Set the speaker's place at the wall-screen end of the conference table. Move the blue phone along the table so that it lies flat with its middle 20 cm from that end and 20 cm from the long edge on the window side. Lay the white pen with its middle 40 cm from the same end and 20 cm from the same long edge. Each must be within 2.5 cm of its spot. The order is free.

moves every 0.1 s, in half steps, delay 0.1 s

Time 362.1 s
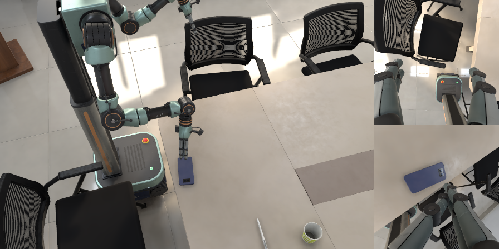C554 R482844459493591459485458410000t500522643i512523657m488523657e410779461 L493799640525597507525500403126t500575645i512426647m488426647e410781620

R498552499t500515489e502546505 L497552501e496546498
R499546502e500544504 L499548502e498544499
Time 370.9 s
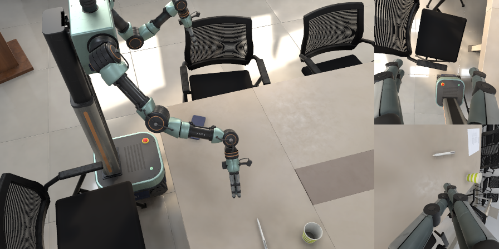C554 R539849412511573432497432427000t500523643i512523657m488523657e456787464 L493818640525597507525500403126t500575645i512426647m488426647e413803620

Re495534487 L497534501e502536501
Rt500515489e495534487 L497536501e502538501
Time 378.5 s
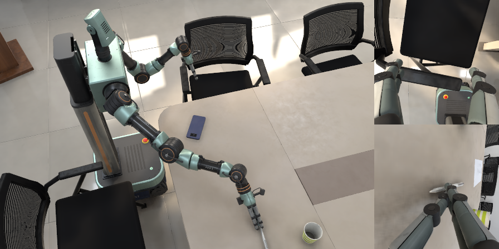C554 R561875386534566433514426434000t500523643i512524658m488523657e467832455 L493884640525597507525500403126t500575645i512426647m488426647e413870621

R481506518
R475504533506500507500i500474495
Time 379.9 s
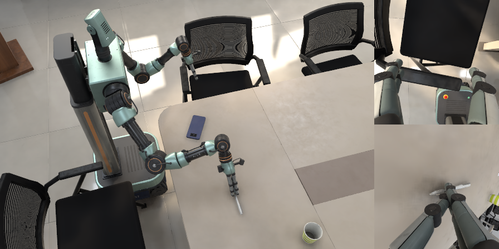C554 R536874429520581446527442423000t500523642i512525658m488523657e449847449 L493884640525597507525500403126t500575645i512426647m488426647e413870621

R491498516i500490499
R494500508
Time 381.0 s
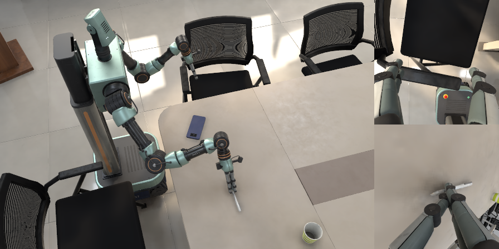C554 R536874431519582446526443422000t500523642i512525658m488523657e449847449 L493882640525597507525500403126t500575645i512426647m488426647e413869621

Re495480511 L498466499e500466500
Rt500516489e495476511 L498462499e501462498
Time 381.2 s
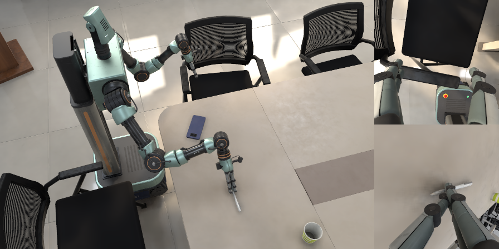C554 R535874431519582446526443422000t500523642i512525658m488523657e448844450 L493878640525597507525500403126t500575645i512426647m488426647e413864621

Rt500514490e494474513 L498460499e500460500
Re494474513 L497460501e500460500
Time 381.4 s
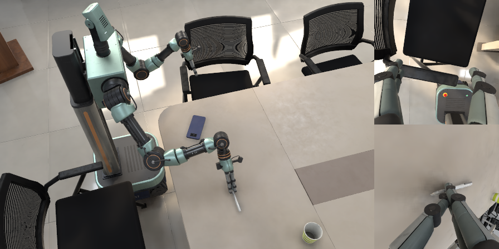C554 R535874431519582446526443422000t500523642i512525658m488523657e447841451 L493874640525597507525500403126t500575645i512426647m488426647e413860620

Rt500516489e494474513 L499460502e500460500
R497498501t500514490e497476512 L499466502e500466500
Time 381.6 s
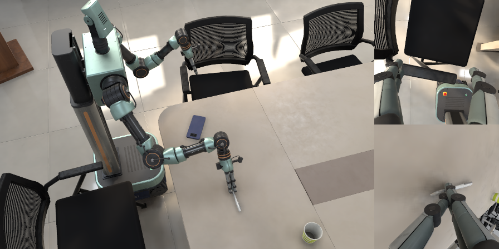C554 R535874431519582446526443422000t500523642i512525658m488523657e447838452 L493870640525597507525500403126t500575645i512426647m488426647e413856621

Re498480510 L499470502e500470500
Rt500516489 L497478501e500478500
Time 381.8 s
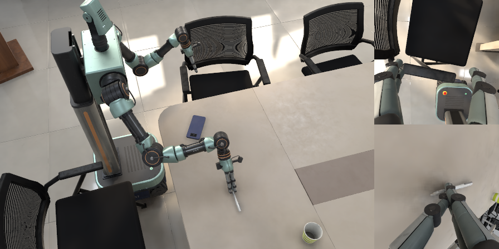C554 R535874431519582446526443422000t500523642i512525658m488523657e446836453 L493867640525597507525501403126t500575645i512426647m488426647e413852621

R497496501t500514490 L497486501e500488500
hold
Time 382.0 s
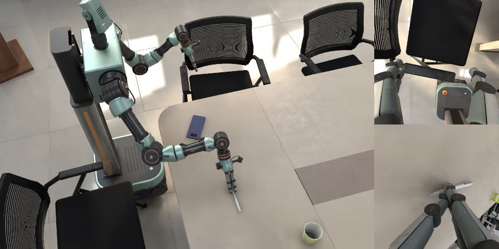C554 R535874431519582446526443422000t500523642i512525658m488523657e446835454 L493865640525597507525500403126t500575645i512426647m488426647e413851621

Rt500516489
Rt500514490
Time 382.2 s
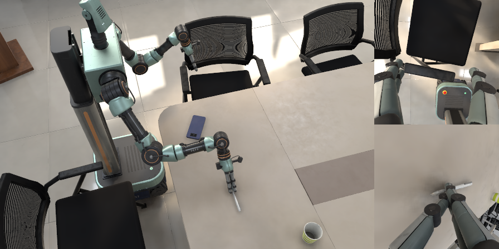C554 R535874431519582446526443422000t500523642i512525658m488523657e446835454 L493865640525597507525501403126t500575645i512426647m488426647e413851621

hold
Rt500516489
R499498502t500514490
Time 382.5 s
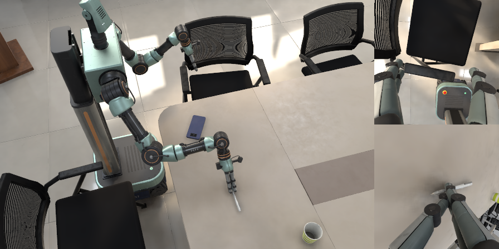C554 R535874431519582446526443422000t500523642i512525658m488523657e446835454 L493865640525597507525501403126t500575645i512426647m488426647e413851621

R497498507500496500500
R495498517500494500500t500516489
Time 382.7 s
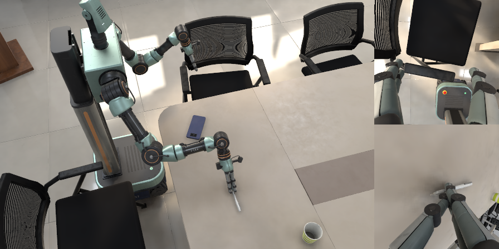C554 R535874431520582447527443422000t500523642i512525658m488523657e446835454 L493865640525597507525500403126t500575645i512426647m488426647e413851621

R492500529502490501500t500514490
R489500541502484501500
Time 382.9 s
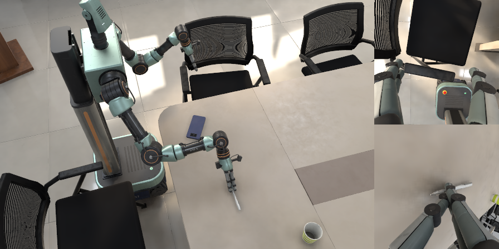C554 R535874434521582448530443423000t500523642i512525658m488523657e445836454 L493865640525597507525500403126t500575645i512426647m488426647e413851621

R487500555502478501500t500516489
R487500564502474501500t500514490
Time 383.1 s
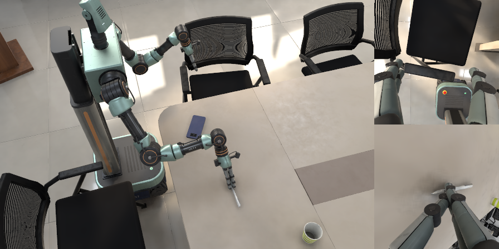C554 R534874437524583449534444425000t500523642i512525658m488523657e444837454 L493865640525597507525500403126t500575645i512426647m488426647e413851621

R487500571504472502500
R485500574503470503500t500516489
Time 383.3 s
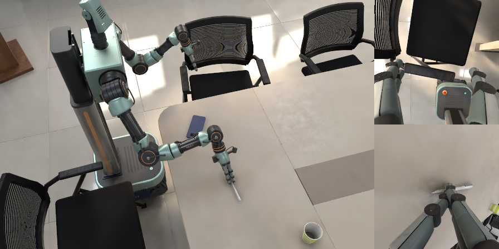C554 R533874447530583453543444429000t500523642i512525658m488523657e440840455 L493865640525597507525500403126t500575645i512426647m488426647e413851621

R483500573503468503500t500514490
R484498576504468502500
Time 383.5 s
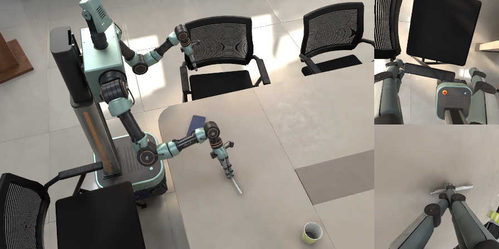C554 R532874454534584457551445434000t500523642i512525658m488523657e438842457 L493865640525597507525500403126t500575645i512426647m488426647e413851621

R486498572504470502500
R487498575503468503500i500489499
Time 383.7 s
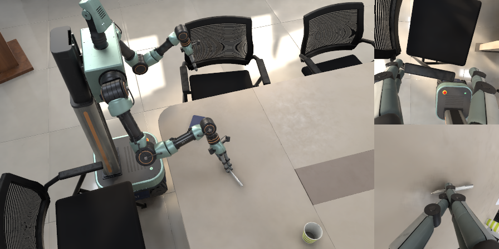C554 R531874460537584461557446438000t500523642i512525658m488523657e437843458 L493865640525597507525500403126t500575645i512426647m488426647e413851621

R488498573501468503500t500516489
R489500571501468503500t500514490
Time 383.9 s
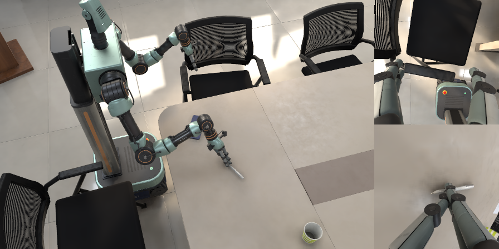C554 R530874469541585466565447446000t500523642i512525658m488523657e434847463 L493865640525597507525500403126t500575645i512426647m488426647e413851621

R491500570503468503500i500490499
R492500569503468503500
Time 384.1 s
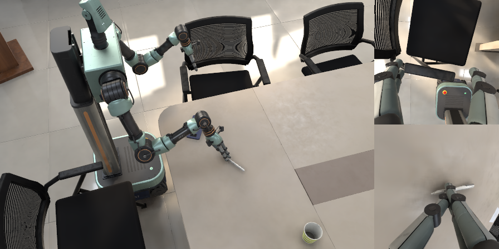C554 R529874477544585472572448454000t500523642i512525658m488523657e433849467 L493865640525597507525500403126t500575645i512426647m488426647e413851621

R495498567501470503500
R495498567501470503500
